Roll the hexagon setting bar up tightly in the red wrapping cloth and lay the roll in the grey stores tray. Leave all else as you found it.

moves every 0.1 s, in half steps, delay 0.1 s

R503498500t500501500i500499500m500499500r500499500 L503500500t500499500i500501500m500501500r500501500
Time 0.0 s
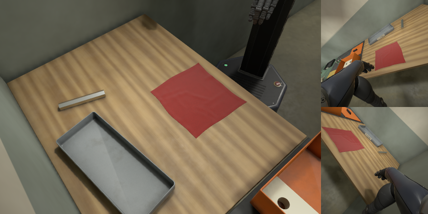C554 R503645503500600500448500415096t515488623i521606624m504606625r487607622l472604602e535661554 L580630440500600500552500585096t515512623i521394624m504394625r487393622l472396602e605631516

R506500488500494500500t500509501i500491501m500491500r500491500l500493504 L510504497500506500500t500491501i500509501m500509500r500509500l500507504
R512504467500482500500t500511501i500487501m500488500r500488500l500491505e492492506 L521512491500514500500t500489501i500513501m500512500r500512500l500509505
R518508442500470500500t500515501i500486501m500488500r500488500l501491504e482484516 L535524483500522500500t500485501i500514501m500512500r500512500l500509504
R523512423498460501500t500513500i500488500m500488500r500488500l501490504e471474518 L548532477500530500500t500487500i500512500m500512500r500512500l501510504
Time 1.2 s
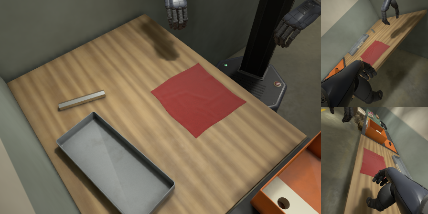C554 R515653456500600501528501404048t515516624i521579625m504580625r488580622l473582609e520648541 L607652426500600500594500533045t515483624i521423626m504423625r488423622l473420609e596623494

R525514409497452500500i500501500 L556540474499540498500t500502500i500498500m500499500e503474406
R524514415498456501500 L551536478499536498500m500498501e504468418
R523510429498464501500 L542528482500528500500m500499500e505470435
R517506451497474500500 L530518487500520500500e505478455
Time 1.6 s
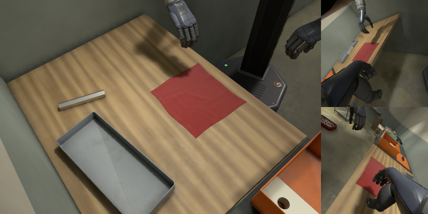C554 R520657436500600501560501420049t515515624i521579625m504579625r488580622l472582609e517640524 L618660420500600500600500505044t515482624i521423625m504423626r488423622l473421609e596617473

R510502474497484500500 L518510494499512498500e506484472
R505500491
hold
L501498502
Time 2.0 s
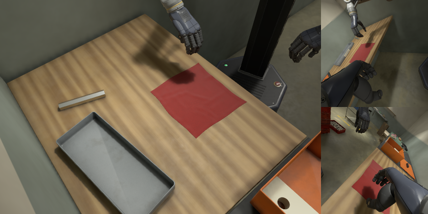C554 R522657431500600500568500426050t515515624i521579625m504579625r488580622l472582609e517636516 L622663418500600500600500498044t515483624i521423625m504423625r488423622l473421609e597613467

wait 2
L503500500
R502498503 L504500502
hold
L503498500
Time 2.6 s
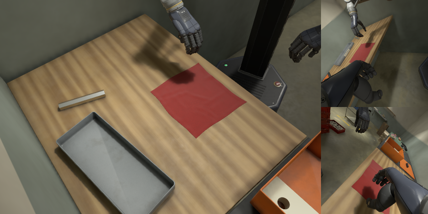C554 R522657431500600500568500426050t515515624i521579625m504579625r488580622l472582609e517636517 L622663418500600500600500498044t515483624i521423625m504423625r488423622l473421609e597613467

hold
R503498500
hold
B504500498
B511501494
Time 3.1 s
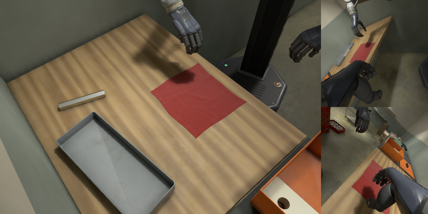C554 R522657431500600500567500426050t515515624i521579625m504579625r488580622l472582609e517636517 L622662418500600500600500498044t515483624i521423625m504423625r488423622l473421609e597613467

B518502490
B524502487
B531502484
B537502480
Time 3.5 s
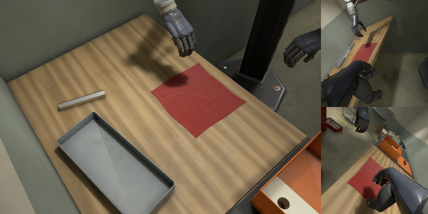C554 R514657427500600500565500424050t515515624i521579625m504579625r488580622l472582609e514636513 L614662410500600500600500495044t515483624i521423625m504423625r488423622l473421609e592613461

B541502477
B545503475
B549503473
L503500500 B553503471
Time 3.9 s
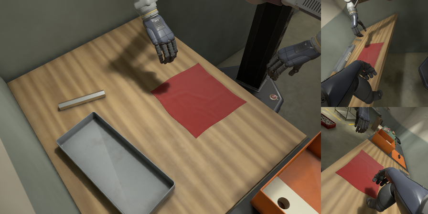C554 R497657419500600500559500419050t515515624i521579625m504579625r488580622l472582609e504636506 L596662395500600500599500487044t515483624i521423625m504423625r488423622l473421609e578613448

B555503470
B556503470
B556503470
B555503470
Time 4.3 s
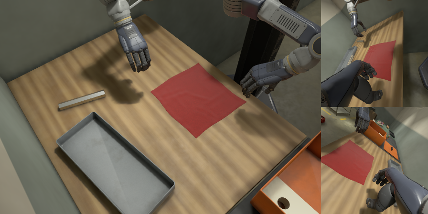C554 R475657410500600500551500414050t515515624i521579625m504579625r488580622l472582609e490636496 L571663378500600500598500478044t515483624i521423625m504423625r488423622l473421609e559613433

B554503470
B552503472
B549503474
B544503475
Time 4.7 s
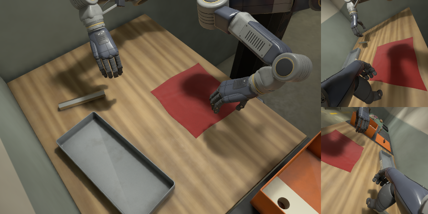C554 R453657405500600500543500410050t515515624i521579625m504579625r488580622l472582609e475636489 L545663363500600500595500469044t515483624i521423625m504423625r488423622l473421609e538613419

B540502478
R505496503 B535502481
B529502484
B522502487
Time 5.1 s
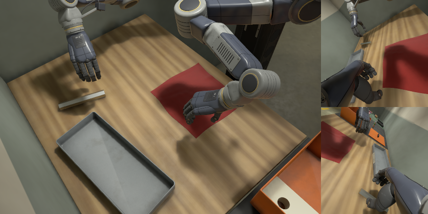C554 R437657402500600500537500407050t515515624i521579625m504579625r488580622l472582609e464636484 L526663354500600500593500463044t515483624i521423625m504423625r488423622l473421609e521613410

B515501492
B509501495
hold
hold
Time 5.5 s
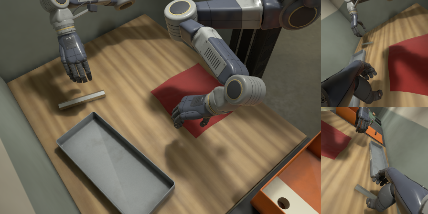C554 R431657401500600500535500406050t515515624i521579625m504579625r488580622l472582609e459636482 L519662352500600500592500461044t515483624i521423625m504423625r488423622l473421609e514613406

hold
hold
hold
R491510492500502500500
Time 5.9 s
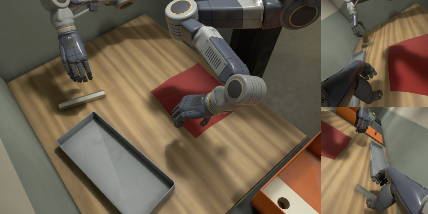C554 R432657401500600500535500406050t515515624i521579625m504579625r488580622l472582609e459636482 L520662352500600500592500461044t515483624i521423625m504423625r488423622l473421609e514613406

R479520483500504500500
R469532474500506500500
R464544470500506500500
R470552475
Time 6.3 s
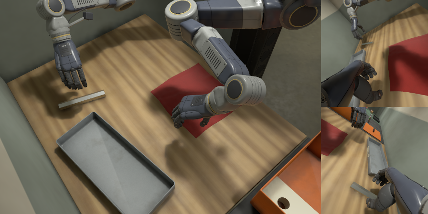C554 R426663397501600500532500405050t515515624i521579625m504579625r488580622l472582609e459635479 L520662352500600500592500461044t515483624i521423625m504423625r488423622l473421609e514613406

R482552484501502502500
R492544493500502503500
R499530498
R501514502
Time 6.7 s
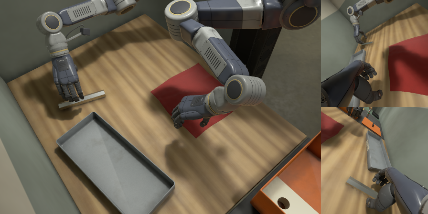C554 R422674394500600500531500405050t515515624i521579625m504579625r488580622l472582609e460636474 L519662352500600500592500461044t515483624i521423625m504423625r488423622l473421609e514613406

hold
R503500500
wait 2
R504502499500494500500
R505506496500490500500
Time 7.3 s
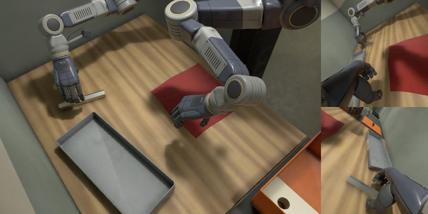C554 R421675393500600500531500405050t515515624i521579625m504579625r488580622l472582609e461637474 L519662352500600500592500461044t515483624i521423625m504423625r488423622l473421609e514613406

R505508496500492500500
R503508498
R503508498
R505508496
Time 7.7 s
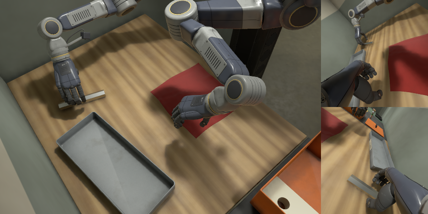C554 R422677393500600500536500407050t515515624i521579625m504579625r488580622l472582609e460636472 L519662352500600500592500461044t515483624i521423625m504423625r488423622l473421609e514613406

R504510499
R503510500
R503510500
R503510500
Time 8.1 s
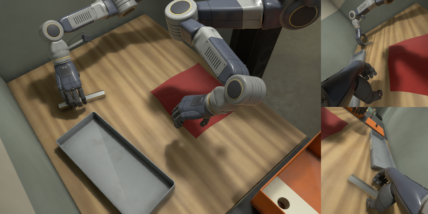C554 R422680392500600500536500407050t515515624i521579625m504579625r488580622l472582609e461637471 L520662352500600500592500461044t515483624i521423625m504423625r488423622l473421609e514613406

R503510500
R503508500
R503508500
R503510500
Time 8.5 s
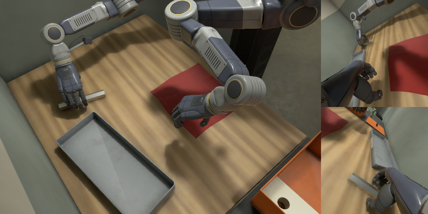C554 R422682392500600500536500407050t515515624i521579625m504579625r488580622l472582609e462638471 L519662352500600500592500461044t515483624i521423625m504423625r488423622l473421609e514613406

R503510500
R503508500
R503508500
R503510500
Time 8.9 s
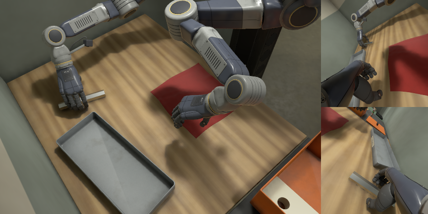C554 R422685392500600500536500407050t515515624i521579625m504579625r488580622l472582609e462639471 L519662352500600500592500461044t515483624i521423625m504423625r488423622l473421609e514613406

R502514503
R501498502m500501500
hold
hold
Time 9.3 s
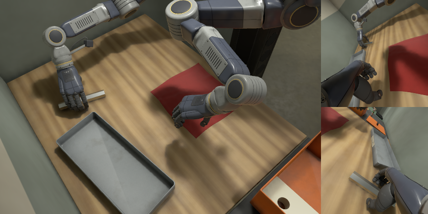C554 R422685392500600500536500407050t515514624i521579625m504579625r488580622l472582609e462639471 L520662352500600500592500461044t515483624i521423625m504423625r488423622l473421609e514613406

hold
hold
hold
R504498502t500506500i500494500m500495500r500494500l500494500
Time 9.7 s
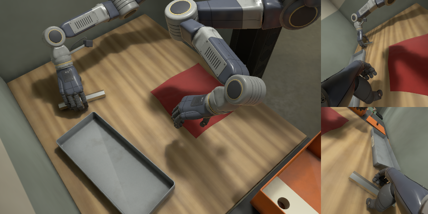C554 R422685392500600500536500407050t515514624i521579625m504579625r488580622l472582609e462639471 L520662352500600500592500461044t515483624i521423625m504423625r488423622l473421609e514613406

Rt500512500i500488500m500488500r500488500l500488500
Ri500488500r500488500l500488500
Rt500510500i500489500m500488500r500488500l500488500
Rt500509500i500496500m500495500r500495500l500495500
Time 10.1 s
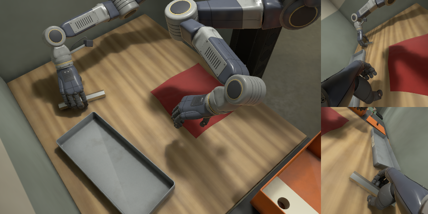C554 R422685392500600500536500407031t515523624i521569625m504570625r488570622l472571609e462639471 L519662352500600500592500461044t515483624i521423625m504423625r488423622l473421609e514613406

R504500502t500508500i500496500m500495500r500494500l500495500
Rt500503499i500497499m500499499r500498499l500496500
Rt502515495i500490497m500495498r500496499
Rt503527489i499484495m500492497r501494498
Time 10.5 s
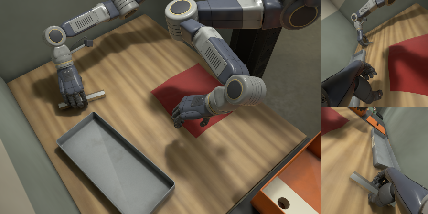C554 R422685392500600500536500407023t515527625i521565626m504565626r487565622l472564609e462639471 L520662352500600500592500461044t515483624i521423625m504423625r488423622l473421609e514613406

Rt504531487i499484494
Rt504531487i499483494m500490497l500499500
R503498500t503530488i499482494l500498500
R503496500t502529488r500495498 L500500497500498500500
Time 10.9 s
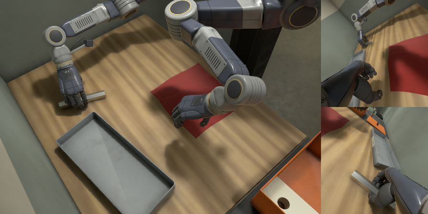C554 R422685393500600500536500407018t516530623i521563625m504563625r488564622l472562609e462639471 L519662352500600500592500461044t515483624i521423625m504423625r488423622l473421609e514613406

R503484500i500482494 L491504489500490500500e498482497
R502470499 L480510478500482500500e495460491
R502450499 L469516464500472500500e494456492
R503434500t500528489 L460520453500464500500e497472490
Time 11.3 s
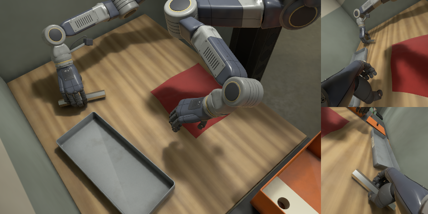C554 R422683393500600500536500407017t517531623i521563625m503562625r487563621l472560609e462639471 L517664349500600500595500468044t515483624i521423625m504423625r488423622l473421609e514609406

R503434500 L459522451498462501500e499490493
R503444500t499526490i499483494 L461520454498464501500
R503458500t499525490i499483494m501491496l500499500 L470516465498472501500
R503470500t499520493i499485495m501492497l500497500 L481510476498480501500
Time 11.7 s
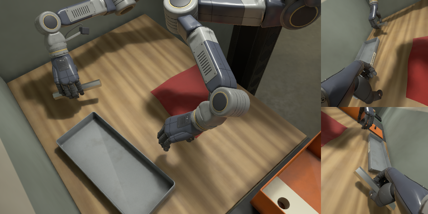C554 R422671393500600500536500407010t516535622i521560625m503560625r487562621l472560609e460635472 L507669338501600501600499495044t515483624i521423625m504423625r488423622l473421609e513605404

R503482500t499517494i499487496 L491504489
Rt499516495i499488496m501494498
Rt499514495i499491497m500495498r500498500l501498499
Rt498512496i499492498m500496499
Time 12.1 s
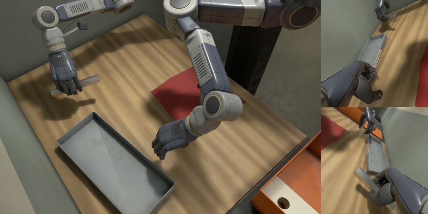C554 R422667393500600500536500407010t516534623i522559625m504559625r487561621l472558610e459633472 L504670335500600500600500504044t515483624i521423625m504423625r488423622l473421609e513606404

Rt498510497i499494498m500497499l501499500
Rt498509498l500501500
Rt498508498i499495498m500497499
Rt498507498m500498499
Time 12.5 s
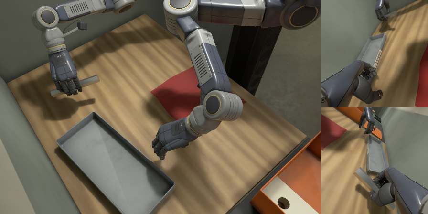C554 R422668393500600500536500407011t515533624i521559625m504559625r487562622l472558609e459633472 L504670335500600500600500504044t515483624i521423625m504423625r488423622l473421609e513606404

Rt499506498i500497499 L506498501
Rt499505498
Rm500498499
Rt499506498
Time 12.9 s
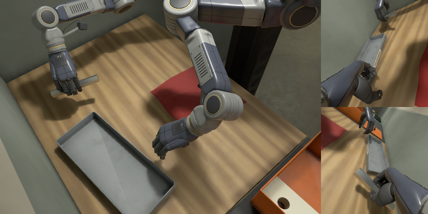C554 R422668393500600500536500407012t514532624i521559625m504559625r487562622l472558609e459633472 L504670335500600500600500503044t515483624i521423625m504423625r488423622l473421609e513606404

Rt500509498i500496499 B497501500
Rt500511497i500495498m500497498 B488505500
R507492502 L504498502 B476510500
Ri499493498m500496498 B464515500
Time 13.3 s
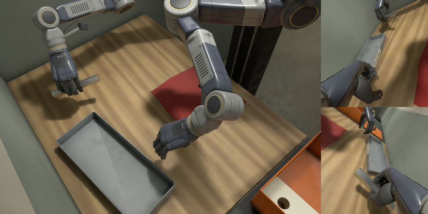C554 R423668393501600500536500407012t514533624i521559625m504559625r487562622l472558609e461633473 L506671336501600500600499503044t515483624i521423625m504423625r488423622l473421609e516606405

Ri499494499 B455519500
B448521500
B445522500
Rt500509498m501497499 B445523500
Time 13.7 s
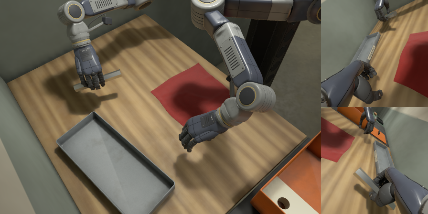C554 R445667399500600500536500407011t514533624i521559625m504559625r487562622l472558609e481634478 L527670341500600500600500503044t515483624i521423625m504423625r488423622l473421609e535606410

Rt500508498i500495498 B448522500
Rt500507498 B453519500
Rt500506498i500496498m500498499 B461516500
Rt500505499i500497499 B471512500
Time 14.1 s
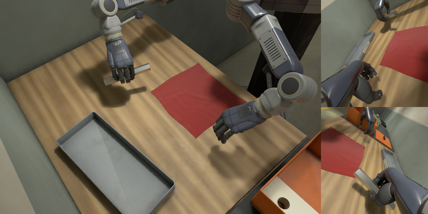C554 R469667405500600500536500407012t514532624i521559625m504559625r487562622l472558609e506634484 L551670347500600500600500504044t515483624i521423625m504423625r488423622l473421609e560606416

Rr500499500 B484507500
Rt500508498i500496499
hold
Rt500507498r501498499
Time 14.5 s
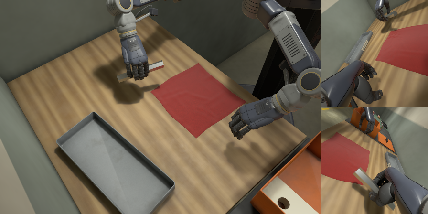C554 R478667407500600500536500407013t515532624i521559625m504559625r487562622l472558609e514633486 L560670349500600500600500504044t515483624i521423625m504423625r488423622l473421609e569606418

Rt500506498
Rt500505499
Ri500496499r500499500
hold
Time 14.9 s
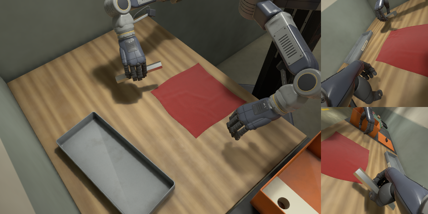C554 R477667407500600500536500407012t515532624i521559625m504559625r488561622l472558609e514634486 L559670349500600500600500503044t515483624i521423625m504423625r488423622l473421609e568606418

hold
Ri499497499
Rt500504499
Ri500498499m500499500 Le501516502
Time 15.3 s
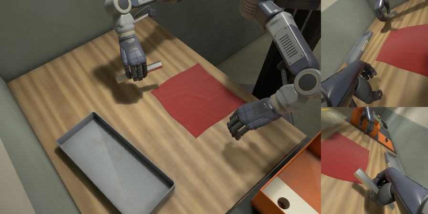C554 R477668407500600500536500407013t515531624i521559625m504559625r488562622l472558609e514634486 L559670349500600500600500503044t515483624i521423625m504423625r488423622l473421609e568606418

Le506552508
Rt499504499 Le515584509
Rm500498499 Le522594505
Le527590499
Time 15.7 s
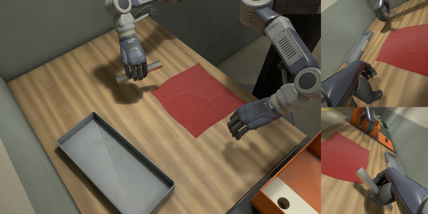C554 R477667407500600500536500407014t515531624i521560625m504560626r488562622l472558609e514634486 L560670349500600500600500504044t515483624i521423625m504423625r488423622l473421609e570616420

Le532586495
Rt500506499m500494498r500499500 Le537582489
Rt500506499i500498500 Le542578485
L502500499e545572480
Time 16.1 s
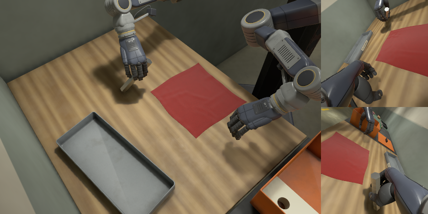C554 R478667407500600500536500407014t515531624i521558625m504562626r488561622l472558609e514633486 L560670349501600500600499503044t515483624i521423625m504423625r488423622l473421609e577636419

Rt500504499 Le547566476
Rt500502499i500499500m500496498 Le549562474
Ri499500500m500497498 Le550556473
Rt499501500 Le551548470
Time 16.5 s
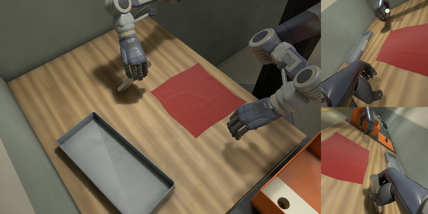C554 R478667407500600500536500407013t515531625i521558625m504561626r488560622l472558609e514634486 L559670349501600500600499503044t515483624i521423625m504423625r488423622l473421609e588651415

Le551542468
Le551538468
Ri501500500m501498499 Le548532467
Le548528467
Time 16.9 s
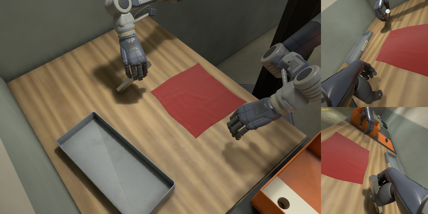C554 R478667407500600500536500407015t515529625i520558625m504561626r488560622l472558609e514633486 L560670349501600500600499503044t515483624i521423625m504423625r488423622l473421609e599661408

L503498500e546522469
Rt500502499 Le544518468
Le542516469
Le538512470
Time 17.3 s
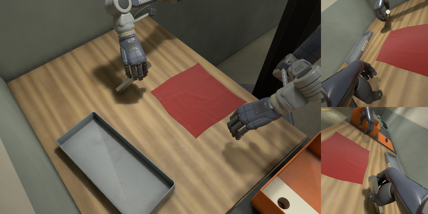C554 R478667407500600500536500407016t515529625i521559625m504561626r488560622l472558609e514633486 L560670349500600500600500504044t515483624i521423625m504423625r488423622l473421609e610666401

Rt500504499
Rt500507498i499498499r500499500 L501500502
Rt500508498
Rt500508498i499497499m500497499
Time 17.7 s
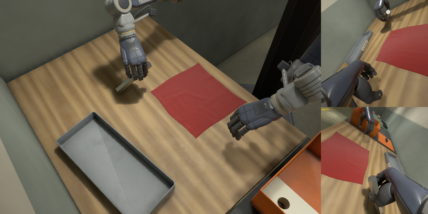C554 R478667407500600500536500407016t515529625i521559625m504561626r488560622l472558609e514634486 L560670349500600500600500504044t515483624i521423625m504423625r488423622l473421609e615668397

Rt500509498i500496499m500495499r500499500 L503498500
R503498500500502500500t500510497i500495498m500495498
R505498496500508500500i500494498m500494498r500499499
R507500489500514500500t499508498i500495499
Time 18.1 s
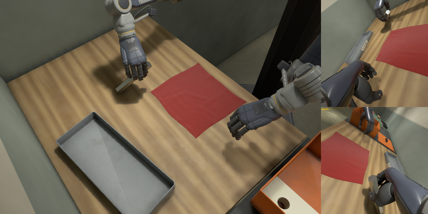C554 R478667407500600500535500406014t516531624i521559625m504562626r488559622l472558609e514634486 L560670349500600500600500503044t515483624i521423625m504423625r488423622l473421609e615668397

R511504481500522500500i500496499r500499500
R510510474500528500500m500495498r500501500
R509516470500534500500t499507498i500497499m500496498
R510518467500536500500t499506499i500498499m500497499r500499500
